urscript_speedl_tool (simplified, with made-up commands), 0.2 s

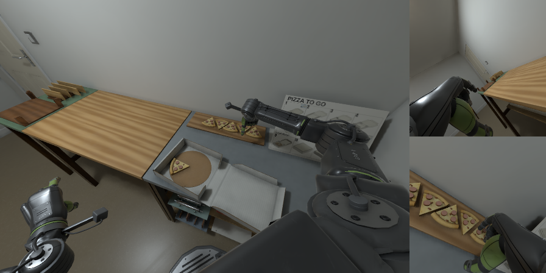R 223 524 587, 0 100 -1, 46 0 89, 49, tips 15 3 125, 15 91 125, 6 44 74, -10 40 66, -21 39 59. L -441 444 191, -46 71 53, 46 71 -54, 57, tips 15 2 125, 15 -96 126, 6 -44 74, -10 -40 66, -21 -39 60. Base. Head -26 45. Camera 1446, 0 71 71, 100 0 0

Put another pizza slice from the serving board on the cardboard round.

right: speedl(in_tool([-0.061, 0.091, -0.004, 0.00, 0.03, 0.72]), a=5)
right: rq_move(123)
right: set_thumb([0.000, 0.000, 0.000])
right: set_index([0.000, 0.000, 0.000])
right: set_middle([0.000, 0.000, 0.000])
right: set_ring([0.000, 0.000, 0.000])
right: set_little([0.000, 0.000, 0.000])
left: speedl(in_tool([0.000, 0.000, 0.000, 0.00, 0.00, 0.00]), a=5)
left: rq_move(104)
left: set_thumb([0.000, 0.000, 0.000])
left: set_index([0.000, 0.000, 0.000])
left: set_middle([0.000, 0.000, 0.000])
left: set_ring([0.000, 0.000, 0.000])
left: set_little([0.000, 0.000, 0.000])
set_base([0.000, 0.000, 0.00])
set_head([0.00, 0.00])
